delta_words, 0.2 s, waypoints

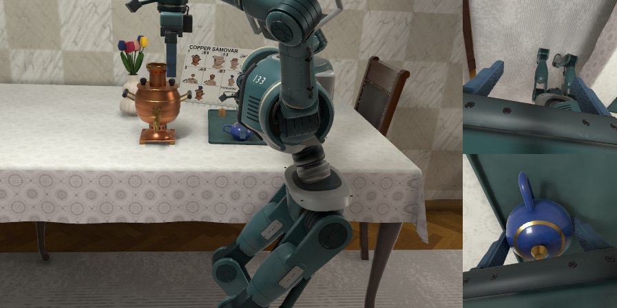R 72 651 1898, -1 100 0, -5 0 100, 94. L -124 235 1122, 0 100 0, -10 0 100, 110. Base. Camera 1466, 2 37 93, 100 -5 0

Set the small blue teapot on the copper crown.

R right 0 close 5 L down 1 B500500500
